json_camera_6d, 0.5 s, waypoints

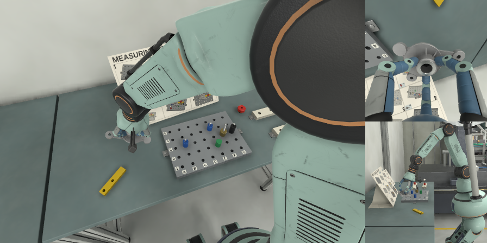R -174 26 611, -29 34 89, -86 -51 -9, 36, tips 0 -26 146, 23 13 146, -22 13 146. Base. Head -18 52. Camera 624, 0 -62 -79
{"arm": {"position": [-0.174, 0.026, 0.611], "rotation": [-0.421, 0.793, -0.441, -0.858, -0.505, -0.089], "gripper": 0.036, "thumb": [0.000, -0.026, 0.146], "index": [0.023, 0.013, 0.146], "middle": [-0.022, 0.013, 0.146]}, "base": [0.000, 0.000, 0.000], "head": [-0.311, 0.907]}

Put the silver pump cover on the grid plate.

{"arm": {"position": [0.023, 0.008, 0.613], "rotation": [-0.375, 0.771, -0.515, -0.925, -0.342, 0.163], "gripper": 0.021, "thumb": [0.000, 0.002, 0.131], "index": [-0.011, -0.006, 0.123], "middle": [0.011, -0.007, 0.122]}, "base": [0.000, 0.000, 0.000], "head": [-0.308, 0.907]}
